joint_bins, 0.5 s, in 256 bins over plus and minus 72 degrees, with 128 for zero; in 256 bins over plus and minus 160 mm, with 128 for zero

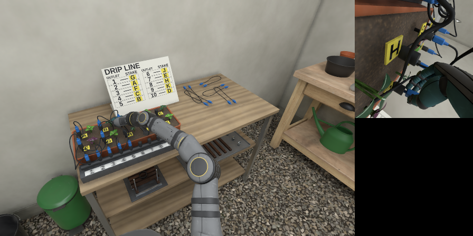R joints 36 60 69 64 -11 22 -122, 734 76 970, 91 -4 -41, 4 100 -1, 6, tips 4 30 103, 19 48 106, 4 50 106. Torso joints 419. Base. Camera -22 106 1544, 71 -32 -63, -40 -91 0

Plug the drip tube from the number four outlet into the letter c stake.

127 126 128 126 128 130 130 0 126 119 134 128 133 131 128 131 130 128 128 128 128
